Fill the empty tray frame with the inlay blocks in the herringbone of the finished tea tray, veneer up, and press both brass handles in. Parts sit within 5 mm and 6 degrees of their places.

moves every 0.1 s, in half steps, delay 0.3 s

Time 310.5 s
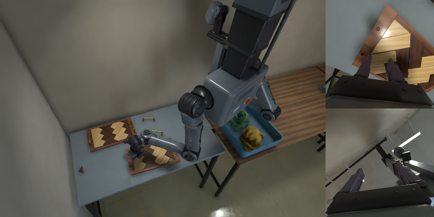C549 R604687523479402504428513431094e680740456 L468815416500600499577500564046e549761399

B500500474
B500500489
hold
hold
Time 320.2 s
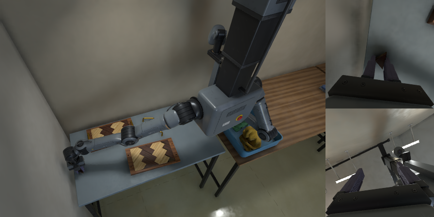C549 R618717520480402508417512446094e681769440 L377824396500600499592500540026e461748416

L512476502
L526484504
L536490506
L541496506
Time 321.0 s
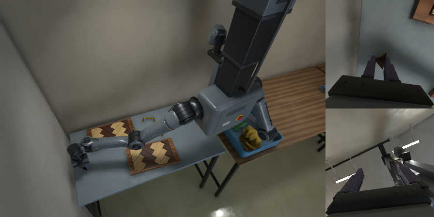C549 R618717520480402508417512446094e681769440 L385817397500600499592501540026e470761416

L504500501
hold
L500500500
hold
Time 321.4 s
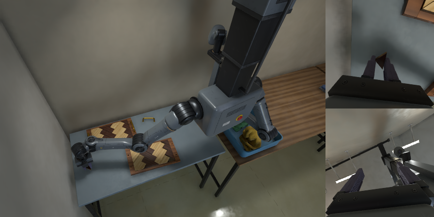C549 R618717520480402508417512446094e681769440 L390817398500600499592500540026e475766415

R500496500
R500490500
R500484500e500488500 L500502500e501488504
R500480500e500476500 Le501478508
R500474500e500470500 Le500472510
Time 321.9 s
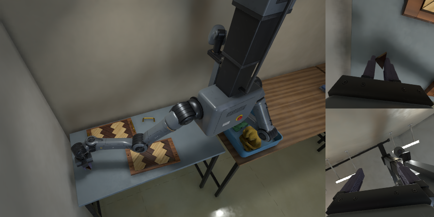C549 R618717520480402508417512446094e681769440 L390817398500600499592500540026e475766415

R500470500e500468500 Le500470510
R500466500e500464500 Le498466510
R500464500e500462500 Le498462510
R500460500e500460500 Le496458510
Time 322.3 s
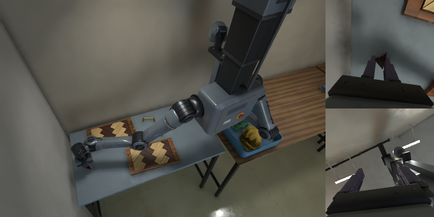C549 R618711520480402508417512446094e681765440 L390817398500600499592500540026e475762416

R500460500e500460500 Le496456510
R500460500e500460500 Le495456507
R500460500e500460500 Le495456505
R500462500e500460500 Le493454503
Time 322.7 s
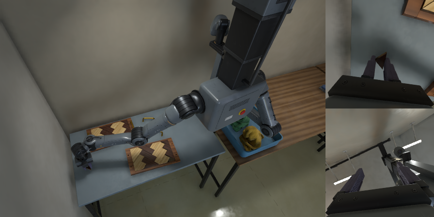C549 R618703520480402508417512446094e681757440 L390817398500600499592500540026e475754418

R500466500e500464500 Le494456501
R500470500e500470500 L498498500e494462501
R500474500e500474500 Le494468499
R500480500e500480500 L500498500e496474499
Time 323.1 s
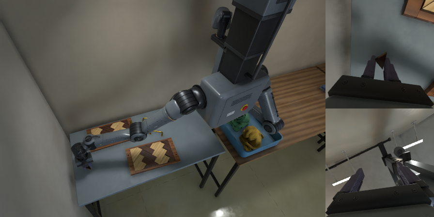C549 R618694520480402508417512446094e681748440 L390817398500600499592500540026e473743420

R500486500
R500490500e500492500 Le498490500
hold
hold
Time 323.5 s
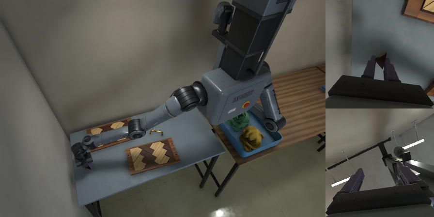C549 R618689520480402508417512446094e681742440 L390817398500600499592500540026e472736420

hold
hold
L511498508
R500500500 L526498518500502500500
L544498529500508500500
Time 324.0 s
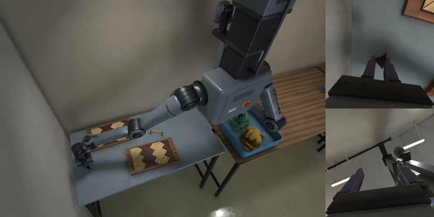C549 R618688520480402508417512446094e681741440 L390817398500600499592500540026e471734420

L553496535500514500500
L555496535500520498500
L553496535500526498500
L553496537500530498500
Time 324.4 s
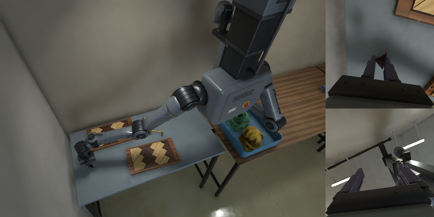C549 R618688520480402508417512446094e681741440 L395816402500600499593501538026e479742422

L555498537500532498500
L557502537500532500500
L559504536500530500500
L558504533500530498500
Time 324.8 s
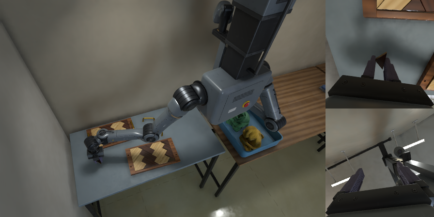C549 R618688520480402508417512446094e681741440 L407815410500600499598500520026e493752423

L556502531502530498500
L556500529502530500500
L560502530500530500500
L558502529500530498500
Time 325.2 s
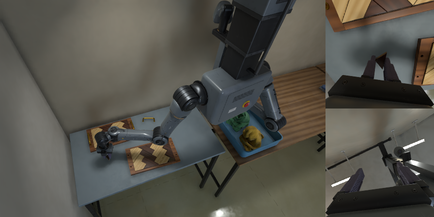C549 R618688520480402508417512446094e681741440 L420816418500600499600500496026e508759423

L556500531500530498500
L556498531500528500500
L558496531500530500500
L558496533500530500500
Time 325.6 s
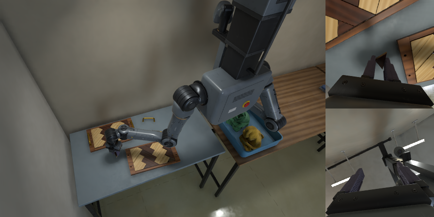C549 R618688520480402508417512446094e681741440 L433816425500600500596500472026e521762422

L555498535500530500500
L555498535500530498500
L555500535500530498500
L555502535500530500500
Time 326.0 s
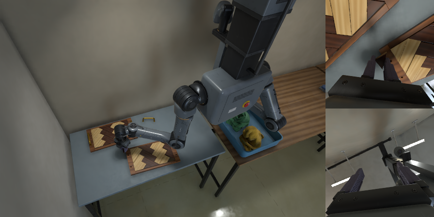C549 R618688520480402508417512446094e681741440 L445815432499600499587500451026e533763419

L557500535502530500500
L560500534502530498500
L560502534500530498500
L560500532500530500500
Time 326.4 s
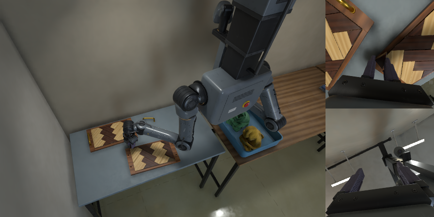C549 R618688520480402508417512446094e681741440 L458815440499600499573500432026e544762416

L560500528500530500500
L559502525500530500500
L557502523500530500500
L558500519500530498500
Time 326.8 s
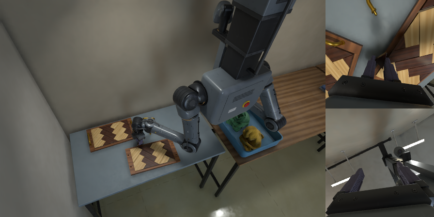C549 R618688520480402508417512446094e681741440 L471815447499600500556500417026e553760411

L560498515502530498500
L563496510502530500500
L564496504500530500500
L563498498500530500500
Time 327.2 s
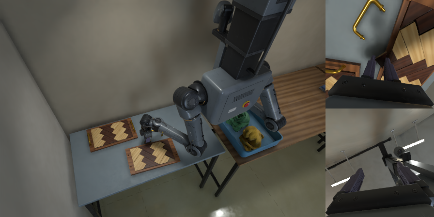C549 R618688520480402508417512446094e681741440 L484815452499600499534500406026e560757404

L563502496500530498500
L564504492500530498500
L562502491500528500500
L558502491500526500500
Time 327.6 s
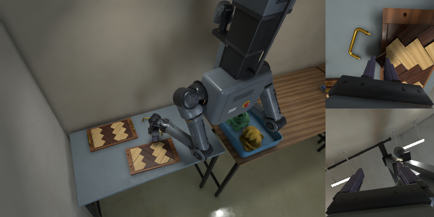C549 R618688520480402508417512446094e681741440 L498814453499600500512500401026e566751394

L550500494500522500500
L539502496500512498500
L529506494500504498500
L519506497
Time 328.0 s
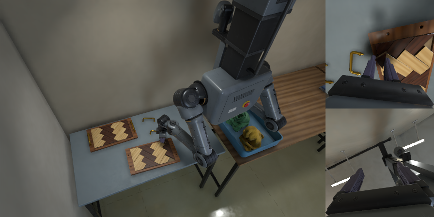C549 R618688520480402508417512446094e681741440 L512815452499600500490500401026e566744381

L507506497
L500504498
hold
hold
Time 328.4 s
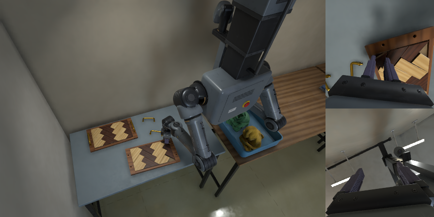C549 R618688520480402508417512446094e681741440 L519816451500600500484500401026e564741375

hold
B500500504
B500500515
B500500530
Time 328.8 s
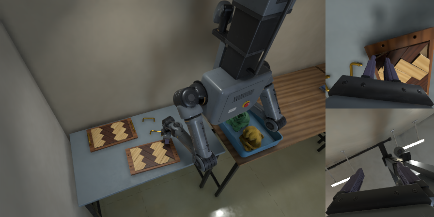C549 R618688520480402508417512446094e681741440 L519817450500600500484500401026e564741375

B500500544
B500500556
B500500564
B500500568
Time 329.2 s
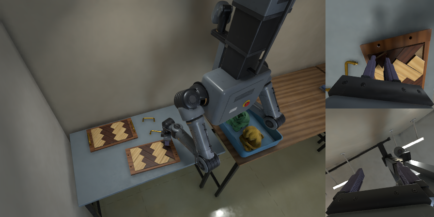C549 R613688521480402507420512441094e681741444 L519817446500600500490500400026e567741374

B500500567
B500500564
B500500557
B500500546
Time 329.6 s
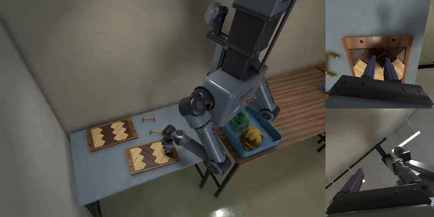C549 R598688524479402502434512426094e679741461 L520817431500600500510500401026e582741370

B500500532
B500500517
hold
hold
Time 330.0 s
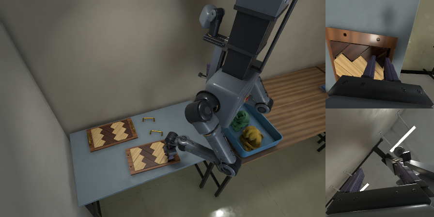C549 R585688523479402499447512416094e675741475 L524817419500600500526500404026e595741369

hold
hold
hold
hold
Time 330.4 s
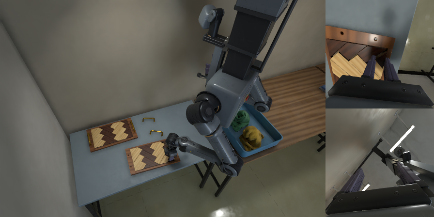C549 R584688523479402499448512415094e674741478 L524817418500600500528500404026e597741369

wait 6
L502502498
L505502497
hold
L502500498
hold
L502502500500498500500
hold
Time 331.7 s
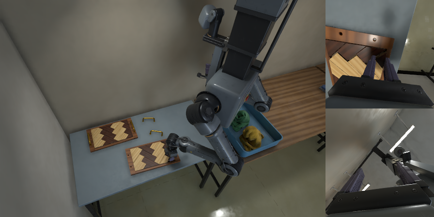C549 R584688523479402499448512415094e675741478 L525817417500600500528500404026e598740369

hold
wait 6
L500502498
L502506498
L502506500
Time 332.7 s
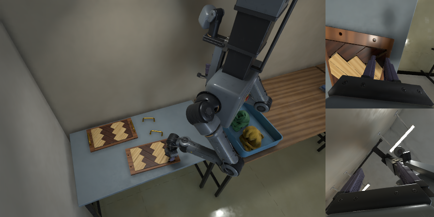C549 R584688523479402499448512415094e675741478 L525817417500600500529500404026e598740369

L500506502500502500500
L500506500
L500508500
L502508500
